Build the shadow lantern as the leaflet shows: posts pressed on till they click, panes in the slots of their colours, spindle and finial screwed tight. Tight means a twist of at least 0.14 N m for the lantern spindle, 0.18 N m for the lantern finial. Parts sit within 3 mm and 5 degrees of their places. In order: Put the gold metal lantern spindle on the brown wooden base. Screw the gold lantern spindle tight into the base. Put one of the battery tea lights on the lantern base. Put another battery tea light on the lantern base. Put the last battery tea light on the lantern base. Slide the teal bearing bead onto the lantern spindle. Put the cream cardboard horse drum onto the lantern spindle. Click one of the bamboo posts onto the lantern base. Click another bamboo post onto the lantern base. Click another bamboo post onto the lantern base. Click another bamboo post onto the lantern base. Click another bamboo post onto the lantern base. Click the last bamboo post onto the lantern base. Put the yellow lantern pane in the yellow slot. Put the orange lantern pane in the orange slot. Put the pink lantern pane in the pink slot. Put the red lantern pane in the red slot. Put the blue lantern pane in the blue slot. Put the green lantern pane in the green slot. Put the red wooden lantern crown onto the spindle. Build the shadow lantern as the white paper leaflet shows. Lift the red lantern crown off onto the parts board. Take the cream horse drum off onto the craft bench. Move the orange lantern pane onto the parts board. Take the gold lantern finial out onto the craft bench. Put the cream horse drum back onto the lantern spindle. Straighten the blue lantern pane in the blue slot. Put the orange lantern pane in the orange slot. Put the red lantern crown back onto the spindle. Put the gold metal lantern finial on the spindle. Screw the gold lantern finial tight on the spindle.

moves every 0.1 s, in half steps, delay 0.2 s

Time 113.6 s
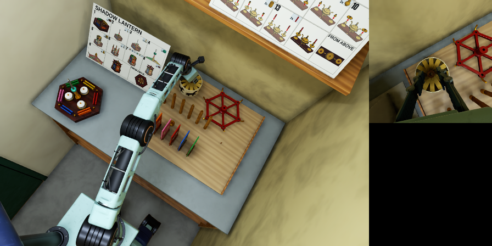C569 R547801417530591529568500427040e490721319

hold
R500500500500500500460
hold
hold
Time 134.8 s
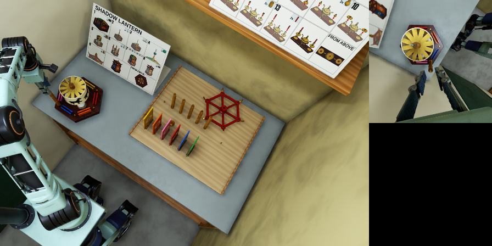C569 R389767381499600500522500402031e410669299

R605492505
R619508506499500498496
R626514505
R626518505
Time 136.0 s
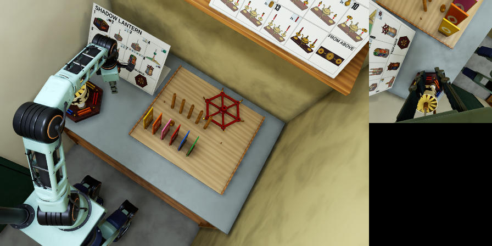C569 R465769384499600499522500403030e436673308

R623518505
R624518507
R626518505
R624518507
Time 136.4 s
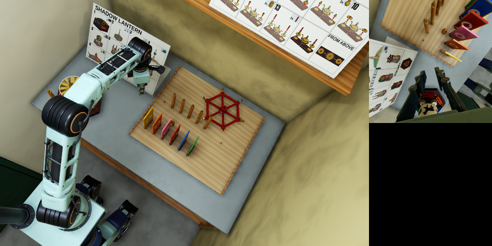C569 R494772386499600499522500403030e450682316

R614516507503500497500
R590512504
R562508502
R530504501
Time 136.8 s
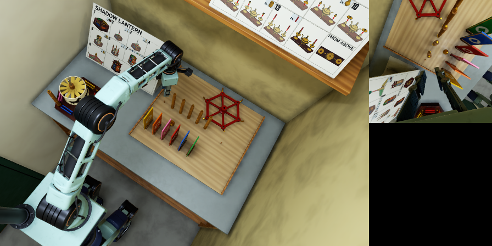C569 R520776387499600500522500403030e466695321

hold
hold
hold
hold
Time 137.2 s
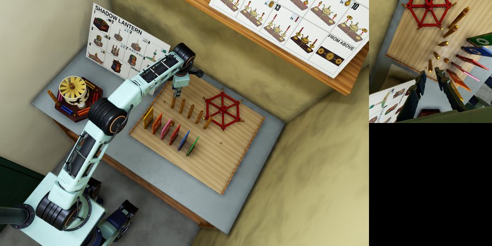C569 R526777387500600500522500403030e468698321

hold
hold
R501518502500498500500
R503538503
R501554502
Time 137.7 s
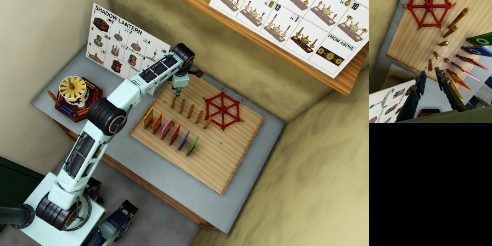C569 R526777387500600500522500403030e468698322

R500558500
R500552500
R500542500
R500522500500500500500
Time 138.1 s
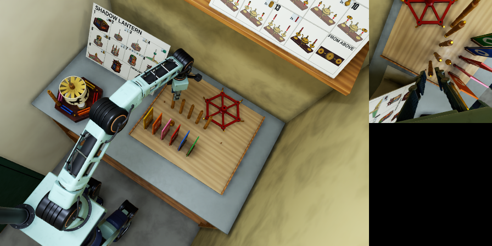C569 R526789388500600500523500403030e469701323

R500506500
hold
R500500500500500500470
hold
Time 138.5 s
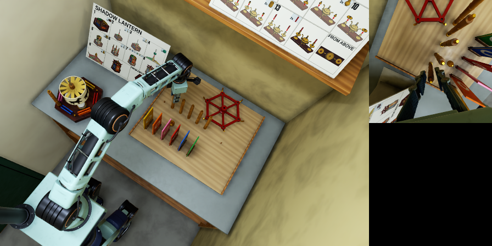C569 R526793387500600500523500403030e469702324

hold
hold
hold
hold
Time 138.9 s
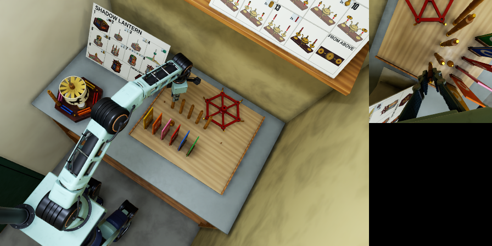C569 R526793388500600500523500403015e469702324

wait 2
R500468500
R496434501
R480412501500498500500
R463410503500496500500e469462492
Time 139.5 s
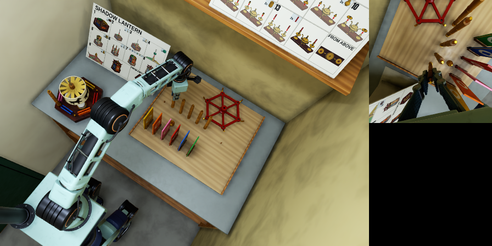C569 R526786388500600500523500403015e469700323

R438422508498494501500
R414442510498490501500
R395462513500488500500
R380472513500488500500
